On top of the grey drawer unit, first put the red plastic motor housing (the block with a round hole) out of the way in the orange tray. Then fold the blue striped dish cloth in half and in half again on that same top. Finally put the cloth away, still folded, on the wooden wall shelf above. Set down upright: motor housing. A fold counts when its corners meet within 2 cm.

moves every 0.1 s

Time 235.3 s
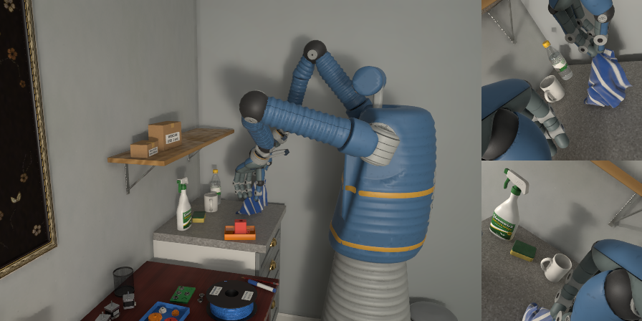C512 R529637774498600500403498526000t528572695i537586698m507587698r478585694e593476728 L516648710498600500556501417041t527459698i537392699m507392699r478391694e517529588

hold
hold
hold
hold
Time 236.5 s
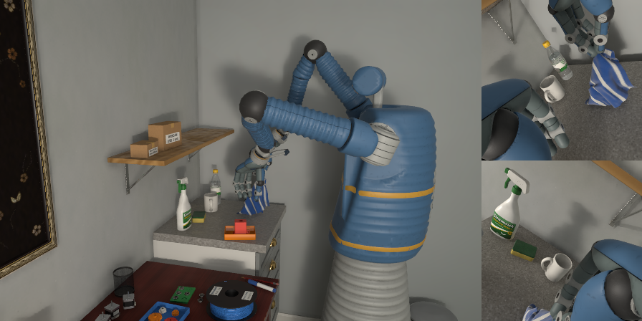C512 R529637774499600500403499525000t528572695i537586698m507587698r478585694e593475729 L516648710498600500556501417041t527459698i537392699m507392699r478391694e517529588

hold
hold
hold
hold
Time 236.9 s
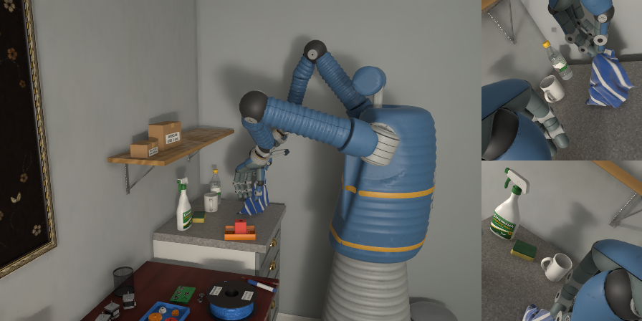C512 R529637774499600500403499525000t528572695i537586698m507587698r478585694e593475729 L516648710498600500556501417041t527459698i537392699m507392699r478391694e517529588

hold
hold
hold
hold
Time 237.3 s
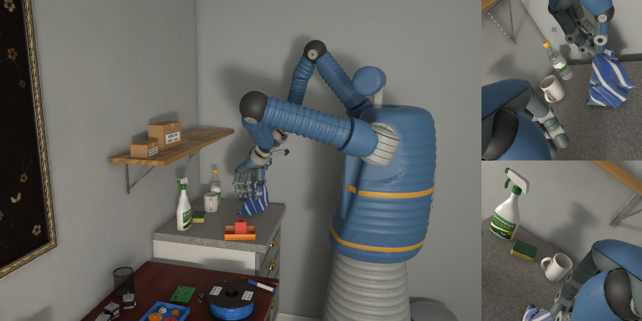C512 R529637774499600500403499525000t528572694i537586698m507587698r478585694e593475729 L516648710498600500556501417041t527459698i537392699m507392699r478391694e517529588

hold
hold
hold
hold
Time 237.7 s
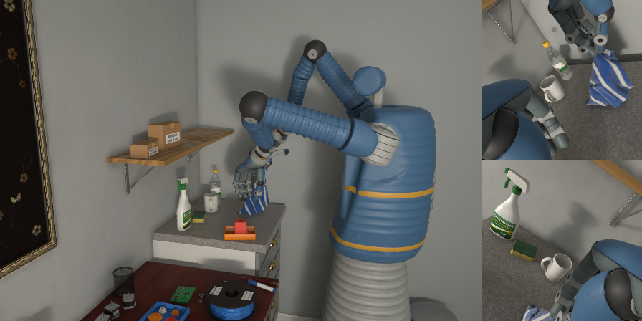C512 R529637774499600500403499525000t528572694i537586698m507587698r478585694e593475729 L516648710498600500556501417041t527459698i537392699m507392699r478391694e517529588

hold
hold
hold
hold
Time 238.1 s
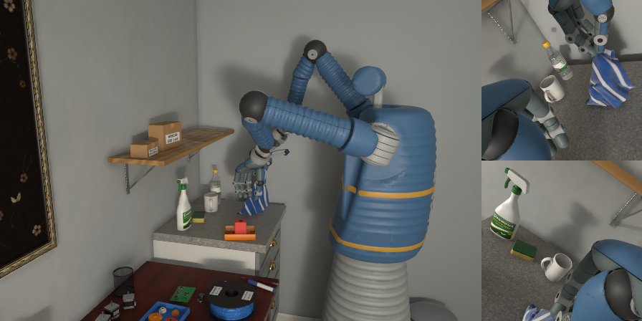C512 R529637774499600500403499525000t528572694i537586698m507587698r478585694e593475729 L516648710498600500556501417041t527459698i537392699m507392699r478391694e517529588

hold
hold
hold
hold
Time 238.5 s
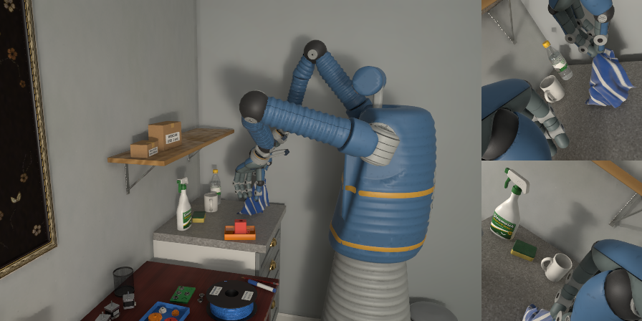C512 R529637774499600500403499525000t528572694i537586698m507587698r478585694e593475729 L516648710498600500556501417041t527459698i537392699m507392699r478391694e517529588

hold
hold
hold
hold
hold
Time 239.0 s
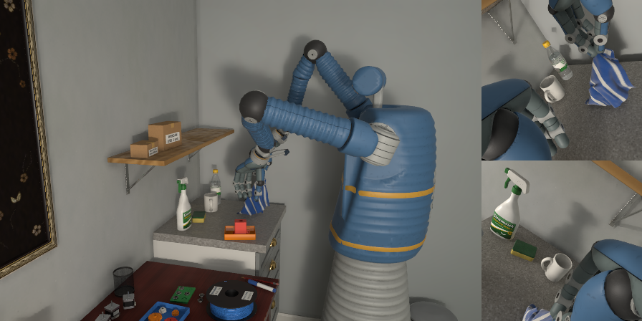C512 R529637774499600500403499525000t528572694i537586698m507587698r478585694e593475729 L516648710498600500556501417041t527459698i537392699m507392699r478391694e517529588

hold
hold
hold
hold
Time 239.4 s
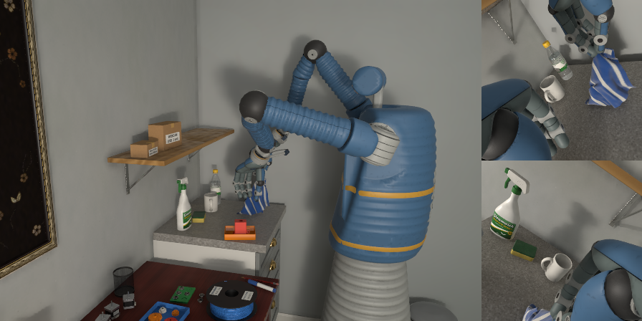C512 R529637774499600500403499525000t528572694i537586698m507587698r478585694e593475729 L516648710498600500556501417041t527459698i537392699m507392699r478391694e517529588

hold
hold
hold
hold
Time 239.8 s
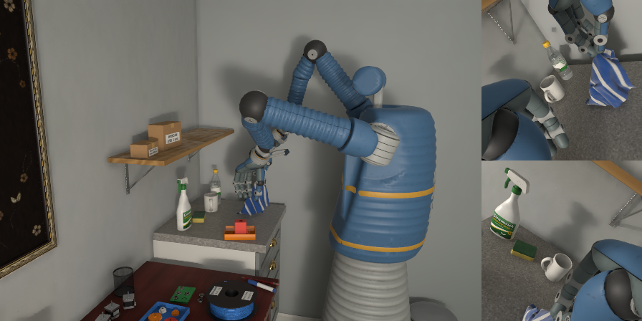C512 R529637774499600500403499525000t528572694i537586698m507587698r478585694e593475729 L516648710498600500556501417041t527459698i537392699m507392699r478391694e517529588

hold
hold
hold
hold
hold
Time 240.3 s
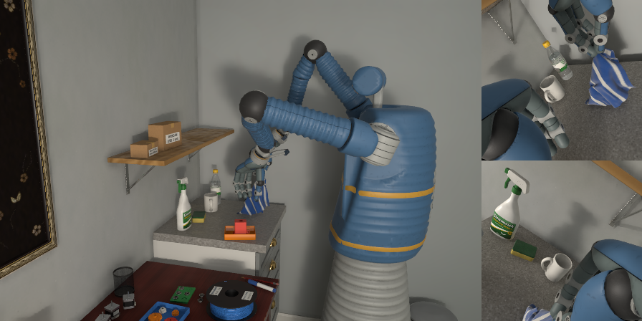C512 R529637774499600500403499525000t528572694i537586698m507587698r478585694e593475729 L516648710498600500556501417041t527459698i537392699m507392699r478391694e517529588

hold
hold
hold
hold
hold
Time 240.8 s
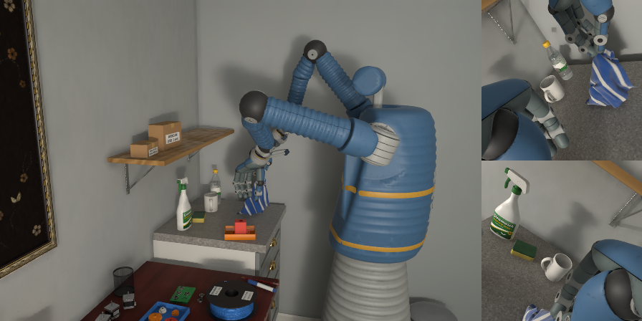C512 R529637774499600500403499525000t528572694i537586698m507587698r478585694e593475729 L516648710498600500556501417041t527459698i537392699m507392699r478391694e517529588

hold
hold
hold
hold
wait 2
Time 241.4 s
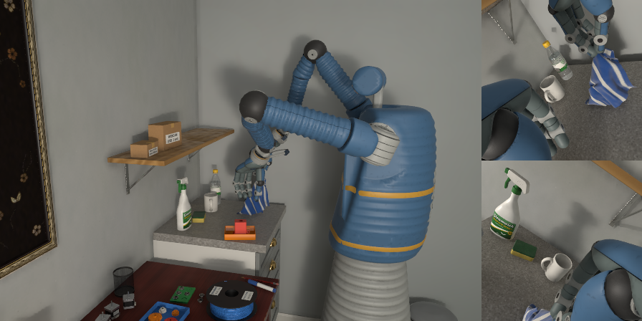C512 R529637774499600500403499525000t528572694i537586698m507587698r478585694e593475729 L516648710498600500556501417041t527459698i537392699m507392699r478391694e517529588

hold
hold
hold
hold
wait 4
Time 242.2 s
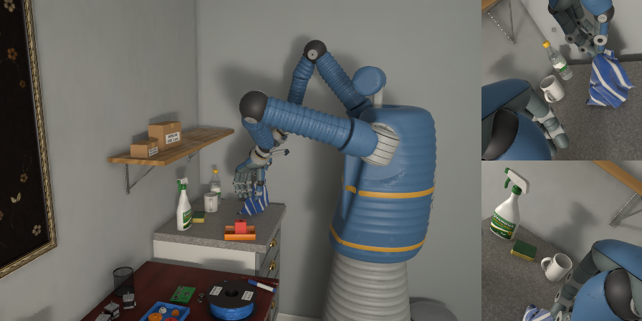C512 R529637774499600500403499525000t528572694i537587698m507586698r478585694e593475729 L516648710498600500556501417041t527459698i537392699m507392699r478391694e517529588

hold
hold
hold
hold
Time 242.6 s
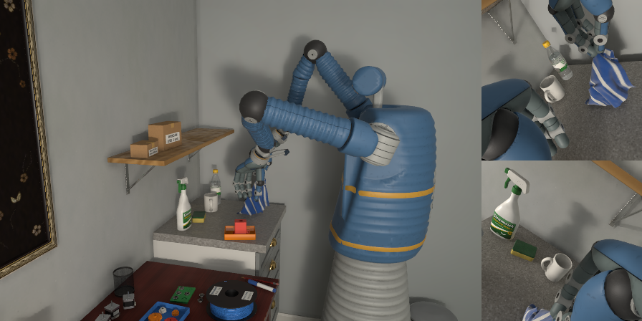C512 R529637774499600500403499525000t528572694i537587698m507586698r478585694e593475729 L516648710498600500556501417041t527459698i537392699m507392699r478391694e517529588

hold
hold
hold
hold
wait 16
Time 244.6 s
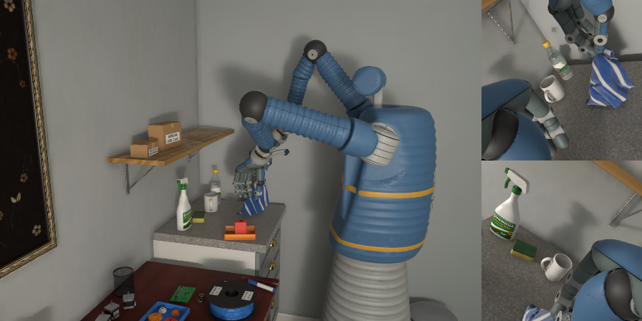C512 R529637774499600500403499525000t527572694i537587698m507586698r478585694e593475729 L516648710498600500556501417041t527459698i537392699m507392699r478391694e517529588

hold
Rm500496499
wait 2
Ri499489496
Rr500499500 L501498499
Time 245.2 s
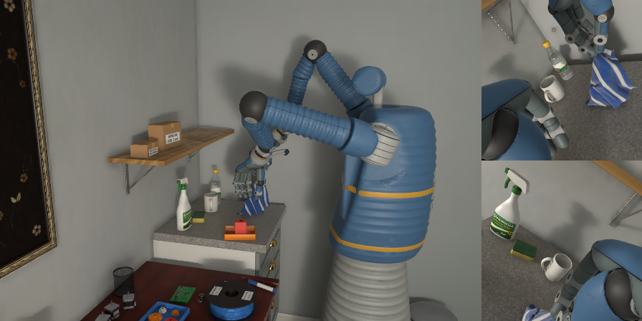C512 R529637774499600500403499525000t527573694i537587698m507583697r478585694e593475729 L516648710498600500556501417041t527459698i537392699m507392699r478391694e517529588

R501494499m500498499e495500501 L501494499e499498501
R501488499i499488496e495494501 L501488499e499492501
R501480499e495485501 L501480499e499484501
R501502498t502514495r500501500e488504504 L501502498e497503503
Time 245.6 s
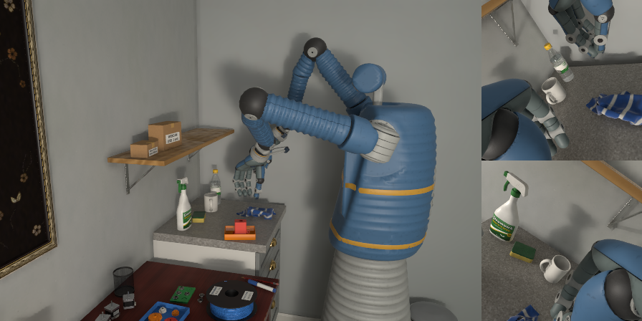C512 R529634774499600500403499525000t526573694i537587699m507582697r478584694e593473728 L516644711498600500556501417041t527459698i537392699m507392699r478391694e517526588

Re497512506 Le499512502
R502515498
Rt503514494i500487495m500498499
hold
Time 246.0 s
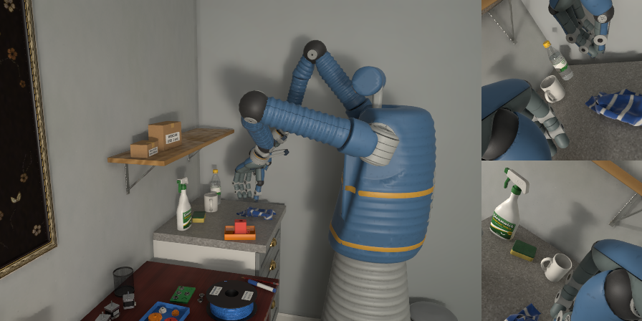C512 R528637774499600500403499526000t526573694i537587699m507582697r478585694e593475728 L516647711498600500556501417041t527459698i537392699m507392699r478391694e517529587

R504499498t502511495i499490496m501500500r500502500
R505506499500499500500t501494500i499503499m500508501r500512501
R508512500500498500500t500476503i500513501m500518502r500520501
R512519500500497500500t500467504i500519502m499527504r500524500
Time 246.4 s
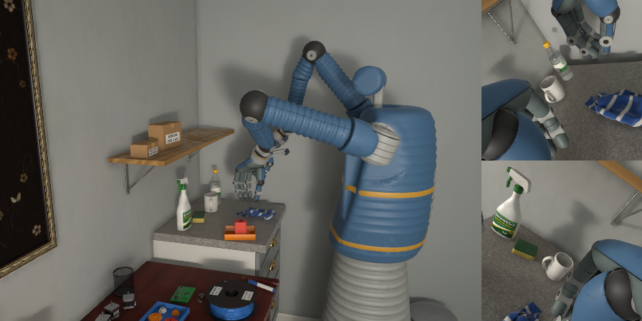C512 R530639774499600500403499525000t527565695i537591698m507591698r478596695e591476729 L516647710498600500556501417041t527459698i537392699m507392699r478391694e517529588

R516525501500496500500t500473503i500519501m500520502r500515499
R519530500500495500500t500486501i500513500m500511500r500508499
R521534501500495500500
R522536501500495500500e467535514
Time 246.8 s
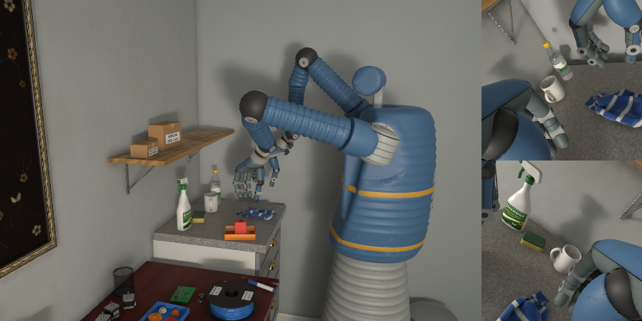C512 R536650775498600500402498518047t527538698i537612700m507611699r478612694e584484732 L516647710498600500556501417041t527459698i537392699m507392699r478391694e517529588

R522537502500495500500
R521536502501494500500
R521534502501495500500
R520531502500495499500
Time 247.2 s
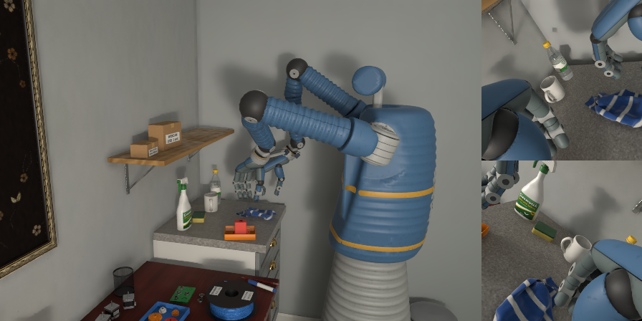C512 R543663776498600500401498512048t527538698i537612700m507612699r478613694e574496737 L516647711498600500556501417041t527459698i537392699m507392699r478391694e517529588

R518527501500496499500
R514521499
R510514498500498500500
hold
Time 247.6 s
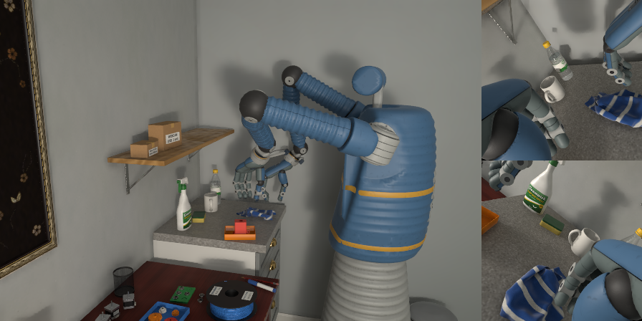C512 R547670776498600499400498508048t527538698i537612700m507612699r478613694e569504743 L516647711498600500556501417041t527459698i537392699m507392699r478391694e517529588

hold
hold
R501501499501501499500t500503500i500497500m500497500r500497500
R500504499501503499500t500505499i500498500m500499500
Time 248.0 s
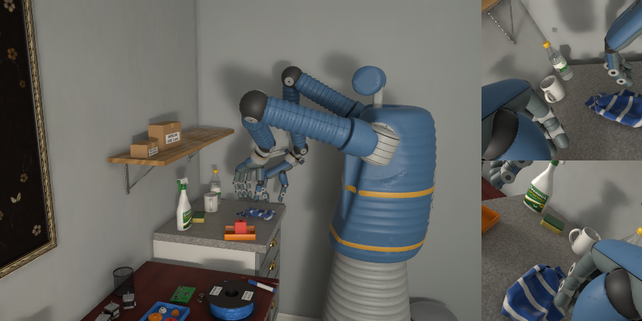C512 R548671776498600500400498509045t527539698i537610700m507610699r478611694e568505743 L516647710498600500556501417041t527459698i537392699m507392699r478391694e517529588

R500508499500505500500t500503500i500497500m500498500
R499511498500507500500t500504500
R500516498500508500500t500499500i499500500m500501500e487521492
R500520498501509500500i500499500m500499500
